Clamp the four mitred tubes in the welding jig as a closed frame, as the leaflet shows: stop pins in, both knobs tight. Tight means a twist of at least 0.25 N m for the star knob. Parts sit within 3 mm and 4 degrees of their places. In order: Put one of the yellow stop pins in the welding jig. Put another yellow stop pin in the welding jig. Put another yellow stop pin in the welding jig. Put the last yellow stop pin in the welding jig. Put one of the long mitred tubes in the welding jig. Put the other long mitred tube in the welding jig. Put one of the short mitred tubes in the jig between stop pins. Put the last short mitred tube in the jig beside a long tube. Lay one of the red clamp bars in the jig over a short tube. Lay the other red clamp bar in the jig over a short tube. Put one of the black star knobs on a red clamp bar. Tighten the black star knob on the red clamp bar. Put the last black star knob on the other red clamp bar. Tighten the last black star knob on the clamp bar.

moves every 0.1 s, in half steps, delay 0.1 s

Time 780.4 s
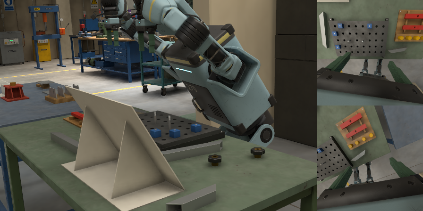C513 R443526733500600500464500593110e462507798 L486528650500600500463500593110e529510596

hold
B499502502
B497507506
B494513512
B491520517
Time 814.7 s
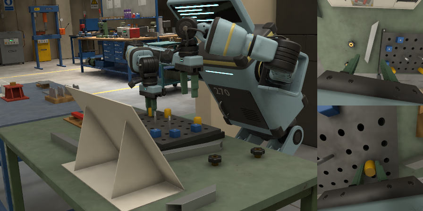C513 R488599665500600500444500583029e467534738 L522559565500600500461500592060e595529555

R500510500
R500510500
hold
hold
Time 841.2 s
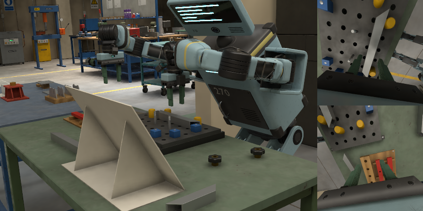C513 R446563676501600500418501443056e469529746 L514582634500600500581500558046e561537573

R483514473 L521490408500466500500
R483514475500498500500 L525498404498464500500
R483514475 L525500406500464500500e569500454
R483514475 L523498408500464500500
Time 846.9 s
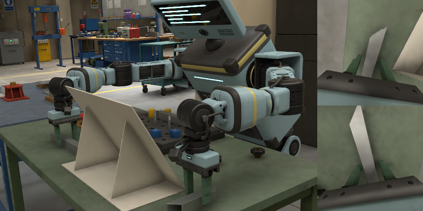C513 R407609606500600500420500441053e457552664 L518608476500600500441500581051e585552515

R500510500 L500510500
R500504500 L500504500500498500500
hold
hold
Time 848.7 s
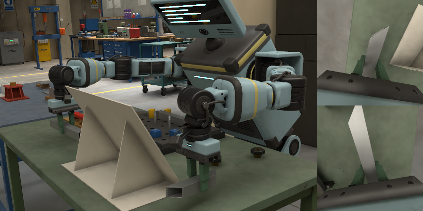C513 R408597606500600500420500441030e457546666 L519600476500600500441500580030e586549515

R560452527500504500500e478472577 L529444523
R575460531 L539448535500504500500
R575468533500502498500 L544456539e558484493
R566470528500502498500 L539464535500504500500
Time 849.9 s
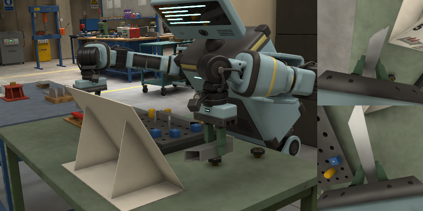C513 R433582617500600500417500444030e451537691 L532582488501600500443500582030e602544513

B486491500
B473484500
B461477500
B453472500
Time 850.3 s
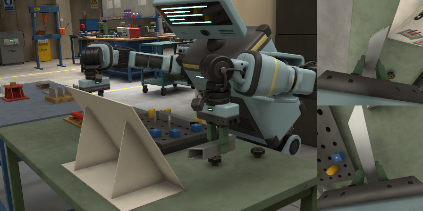C513 R436582625500600501417500444030e454537697 L535582495501600500443500582030e605544519

B451471500
B453472500
L500498500 B460476500
B470481500
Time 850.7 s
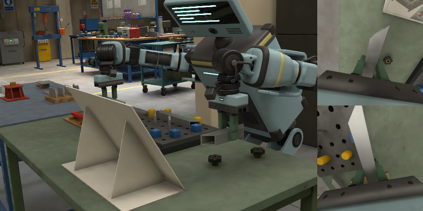C513 R447582648500600500417500444030e464537719 L546581518500600500443501582030e615544541

B483489500
hold
hold
R499496496
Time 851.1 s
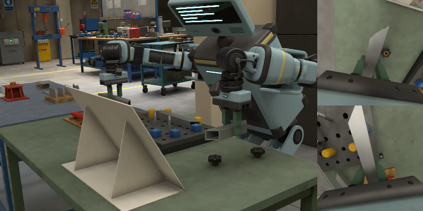C513 R450582655500600500417500444030e468537729 L549581525500600499443501582030e620544551

hold
hold
hold
hold
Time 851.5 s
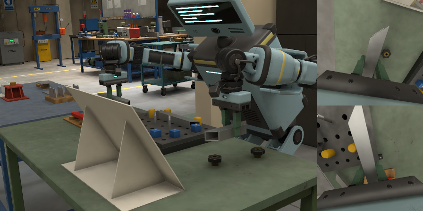C513 R450582654500600500417500444030e468537728 L549581524501600500443501582030e619544550

R514496485
R527496472
R543498459
R552498450
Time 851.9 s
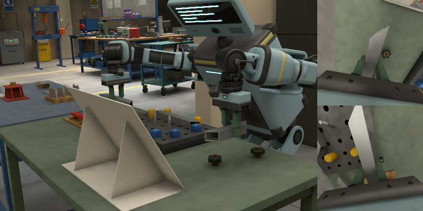C513 R454582650500600500417500444030e468537726 L549582525501600500443501582030e620544550

R555498445
R554498443e513494451
R553496445 Le500500500
R555496445e519490450
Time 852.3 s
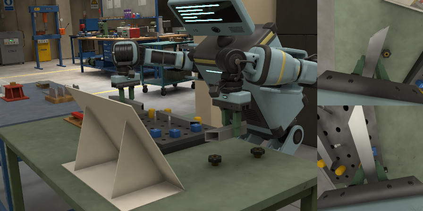C513 R465582638500600500417500444030e470537716 L549581524500600500443501582030e620543550

R557500447
R557492445
R555500447
R552512450
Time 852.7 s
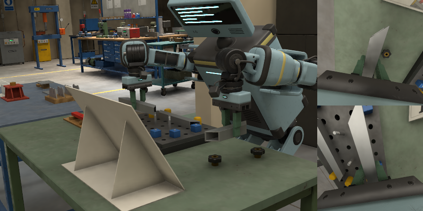C513 R478582626500600500417500444030e475536704 L549581524500600500443500582030e619544550

R536524463e516508466
R522534476
R510530486
R507524493
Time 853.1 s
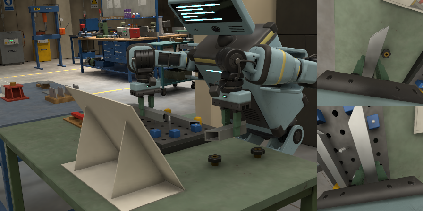C513 R485589619500600500417500444030e479538696 L549582525501600500443501582030e620543550

R503506495
hold
hold
R500496500
hold
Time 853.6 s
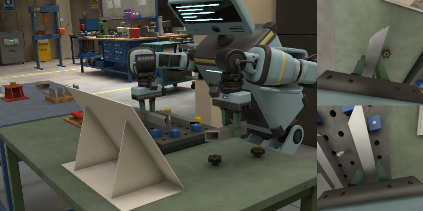C513 R485591618500600500417500444030e479540694 L549582524501600500443500582030e620543550

hold
R500504500
R499512496
R499520496
R500522498
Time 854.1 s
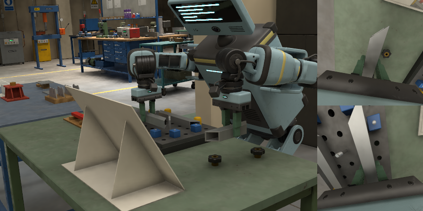C513 R485593617500600500417500444030e479541694 L549582525501600500443500582030e620543550

R500522500
R500518502
R500514500
R498510498
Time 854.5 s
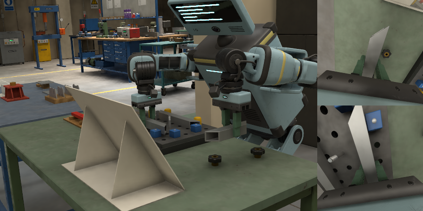C513 R485598617500600500417500443030e479544694 L549582524501600500443500582030e620543550

R498506498
R498504498
hold
R498498500
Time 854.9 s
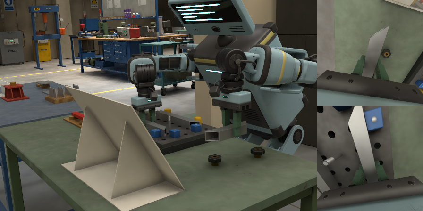C513 R485601617500600500417500444030e479546693 L549582525501600500443500582030e620543550

hold
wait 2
R498502500500500500516
hold
hold
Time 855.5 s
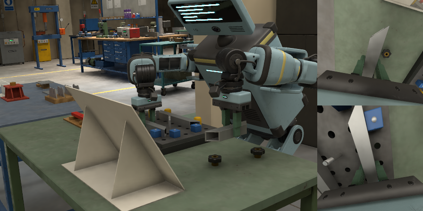C513 R484601616500600500417500444037e479546693 L549582525500600500443500582030e620543550

hold
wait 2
R500478502 L492498520
R500452502 L479498541
R500428502498500500500e503458504 L469498561
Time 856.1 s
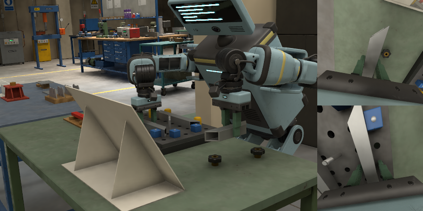C513 R484600617500600500417500444046e479545694 L548582526500600500443500582030e620543550

R499416506 L463498572
R497422527 L460496581
R493440550500498500504 L459496583
R487466572500496500500 L458496581e464492503
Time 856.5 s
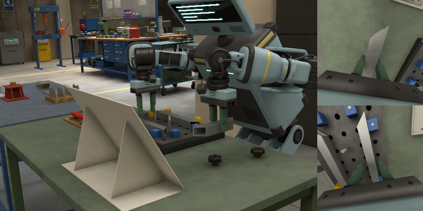C513 R484583619500600499417500444046e479537696 L541582541500600499443501582030e615543550

R486486586500494500500 L458496579
R485498594500494500500e466500590 L460498581
R485502594502494498500 L463502582e457492508
R485500594502494498500 L463498582
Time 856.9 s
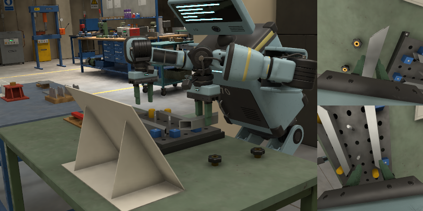C513 R481579637499600499420499440050e472535713 L532582558501600499443501582030e606542551

R484498597 L460496581
R486502596502496500500 L460498581
R487502594500494500500 L461496583e443490519
R488502590500494500500 L462494580
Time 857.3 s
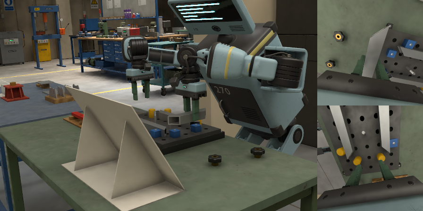C513 R478578657500600499422499438050e468536733 L523582576501600500443501582030e595541554

R488500590502494500500e506504588 L461494576
R486500590502494500500 L461496576e442492529
R483498593502496500504 L460498579
R483496593500496500500 L458496579
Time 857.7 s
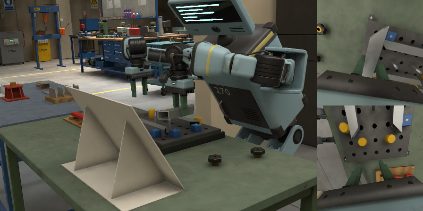C513 R475579677500600499425499434050e469538753 L515581593501600500443501582030e582539560

R484498590500494500500 L460500577
R484500590502494500500e532510585 L460500577e443490543
R486502588502496500500 L460498579
R489504579500496500500 L458496581
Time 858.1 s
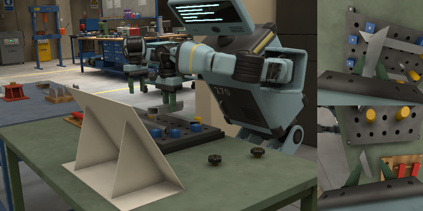C513 R471578697500600499428499431054e474541772 L505582610501600500443501582030e569538568

R489508563500496500503 L459498583
R494516536 L460496581e450494558
R498520513502500500495 L462498578
R500514502 L462498578
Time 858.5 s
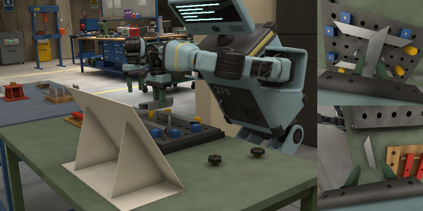C513 R469580710500600499429499429057e481544785 L496581628501600500443501582030e556537581

R498506500 L460498581e460492569
L460498579
L461502576500502502500
L473522552
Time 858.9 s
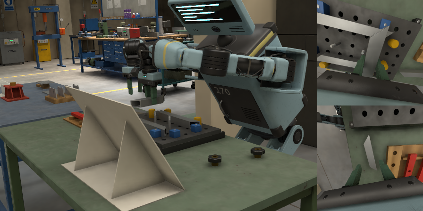C513 R469582710500600500429500429051e481545785 L489581643501600500443501582030e546536597

L487542527
L495542507
L498526500
L500514500
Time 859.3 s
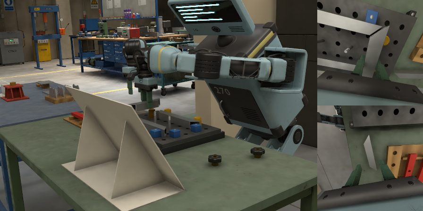C513 R469582710500600500429500429051e481545785 L484588653500600500444500583030e543540604

L498504500
hold
hold
hold
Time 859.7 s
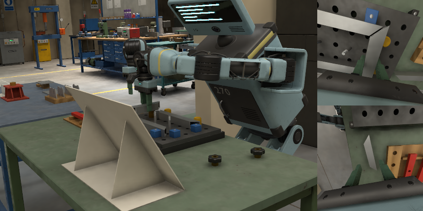C513 R469582710500600500429500429051e481545785 L483591653500600500444500583030e542541604

L502502500500498500500
L500506500
L500510500e500500500
L500512500
L500514498
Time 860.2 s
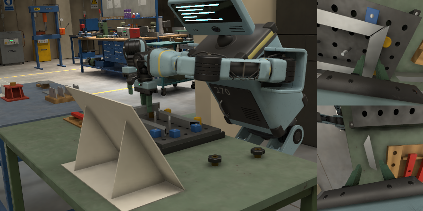C513 R469582710500600500429500429051e481545785 L483592653500600500443500582030e542542604

L498518498
L498516500
L500516502
L500516502
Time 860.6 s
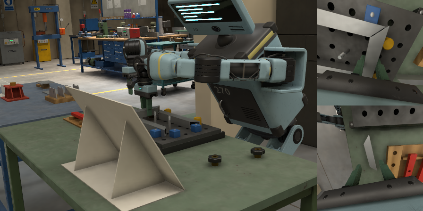C513 R469582710500600500429500429051e481545785 L483596652500600500443500582030e542543603

L500516500
L500512500
L500508500
L500504500
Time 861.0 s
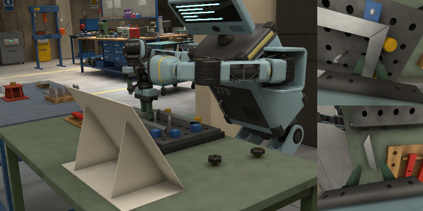C513 R469582710500600500429500429051e481545785 L483599652500600500443500582030e542546603

hold
L502498500
L502498500
hold
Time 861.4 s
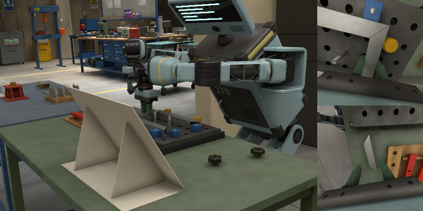C513 R469582711500600500429500429051e481545785 L483600652500600500443500582030e542546603

hold
L502498500
L504498499
hold
hold
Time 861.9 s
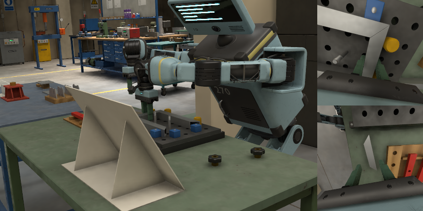C513 R469582710500600500429500429051e481545785 L484600652500600500443500582030e542546602

hold
L500500500500500500514
hold
hold
hold
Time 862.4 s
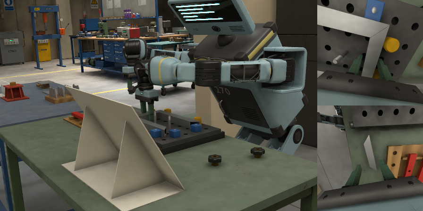C513 R469582710500600500429500429051e481545785 L484600652500600500443500582044e543546602

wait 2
R500512502 L500474500
R498524502 L502446500e502466502
R497534505 L502420500
R495540505 L505410493500500500505
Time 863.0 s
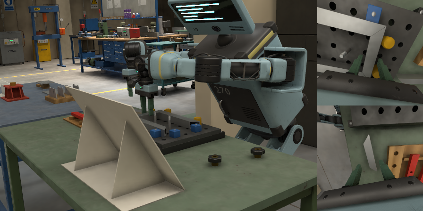C513 R468586711500600500429500429051e481545785 L484593652500600500443500582044e543543602

R495546505 L518424466
R495548505 L533450435e534470441
R496548501e503512506 L541476413
R496546501 L545496406
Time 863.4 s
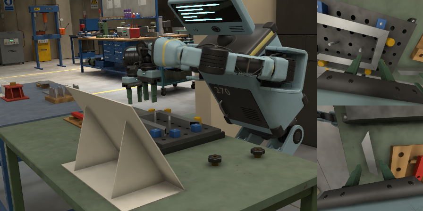C513 R467596712500600500429500429051e482549787 L489579643500600500443500582049e547534597

R496544501 L550504407
R500546502 L552508407
R500540502 L548502408500500500505
R500534500 L545500406500500500503
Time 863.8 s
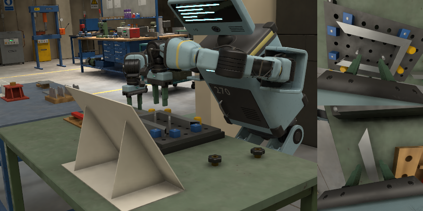C513 R467606712500600500429500429051e483551788 L499579622500600500443500582049e559535578

R500524500 L547502406e566506441
R500514500 L548504408
R500508500 L548502408
R500504500500500500460 L548500410500500498504
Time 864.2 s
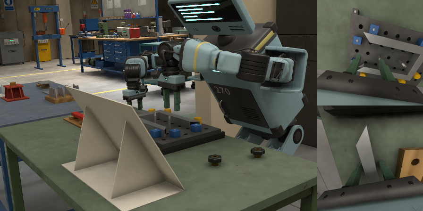C513 R467610712500600500429500429051e483552788 L509579605499600500443499582052e574537565

R500500500500500500460 L546500410e569502465
R500498500500500500460 L544500410
R500498500500500500467 L548498408
L548498410498500500503
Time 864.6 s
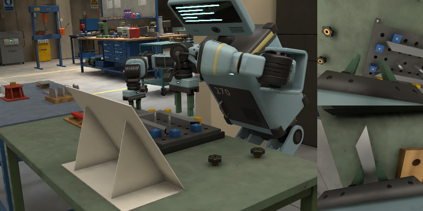C513 R467611712500600500429500429030e483553788 L519580585500600500443500582056e589539556

L550502409
L548502408e564504484
L547502406
L546500410500500500503
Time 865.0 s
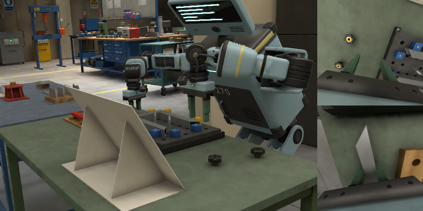C513 R467611712500600500429500429030e483553788 L531579562499600500443500582059e604541552

L542502421
L534502433
L524502453
L517500470
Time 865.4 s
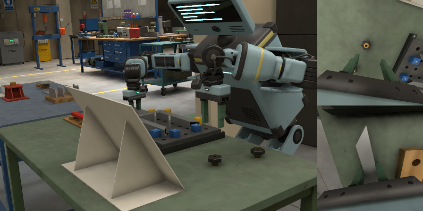C513 R467611712500600500429500429030e483552788 L539580546499600500444500583062e614543550

L509500484
L503502493
hold
hold
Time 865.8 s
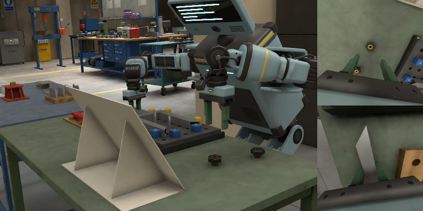C513 R467611712500600500429500429030e483552788 L541580543500600500444500583062e616543550

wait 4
R500496500
hold
hold
hold
R500476500
R502452500
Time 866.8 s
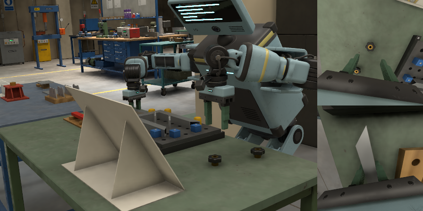C513 R467610712500600500429500429030e483552788 L541580543500600500443500582062e616543550

R502426498
R502410498
R501404496e492470491
R504410491500498500500
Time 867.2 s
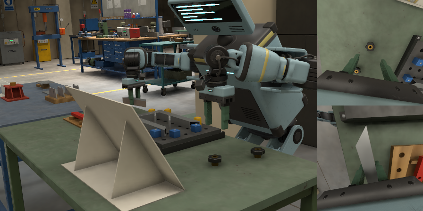C513 R467594712500600500429500429030e482549787 L541580543500600500443500582062e616543550

R514428469500490500500
R524452445500480500500 L500500500
R529476425500472500500e463480432
R533492416500470500500
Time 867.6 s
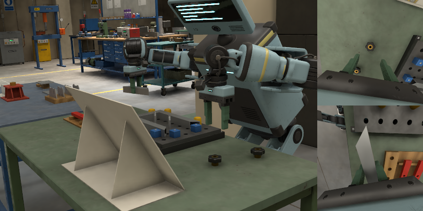C513 R470581706500600500435500424030e478544780 L541580543500600500443500583062e616543550

R536498412500470500500
R538498409500468500500e469482412
R536498412500468500500 Le500496500
R533498416498470500500
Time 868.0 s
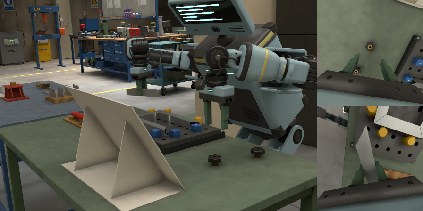C513 R479580685500600501457500410030e470540762 L541580543500600500443500583062e616544550

R535500414498470500500
R535504416500470500500
R535498416500470500500
R537498416498470498500
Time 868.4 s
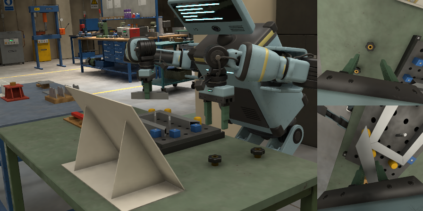C513 R486581666500600500478500402030e467538742 L541580543500600500443500582062e616543550

R539498417498468498500
R539498415500468500500
R537496416500470502500e520488411
R535496416498470500500
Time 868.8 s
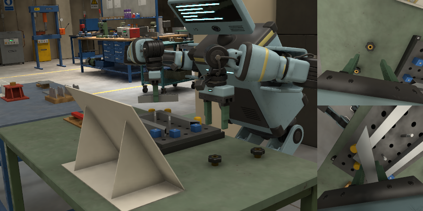C513 R495581648500600500502500400030e469538722 L541580543500600500443500582062e616543550

R533494416498470500500
R535494414498470500500
R536496412500470500500
R535500416500470500500e544494422
